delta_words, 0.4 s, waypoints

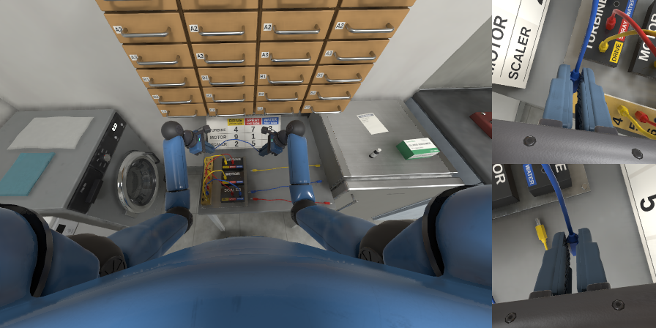R 82 684 467, -52 85 9, 7 -7 100, 12. L -170 651 462, 45 86 25, 17 19 -97, 10. Base. Camera 794, 0 86 50, 100 0 0

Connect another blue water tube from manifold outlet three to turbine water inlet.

R left 71 down 5 near 14 tipnear 1 cw 1 tipleft 24 close 12 L left 28 down 32 near 32 tipnear 3 cw 1 tipright 28 close 10 B500500500
